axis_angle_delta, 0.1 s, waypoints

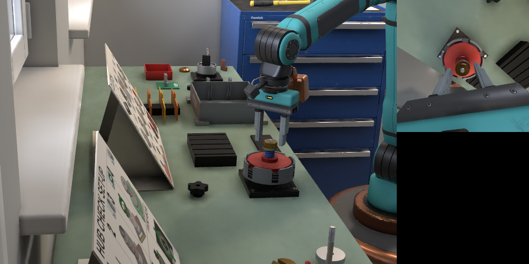R 493 524 125, 0 0 -100, 91 -41 0, 50. Base. Camera 531 2014 676, 8 -94 -34, -99 -10 3

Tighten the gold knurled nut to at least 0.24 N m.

position: -1.2 -1.4 4.0; rotation: 0.15 -0.13 0.98 0.6
base: 0.0 -0.1 0.1
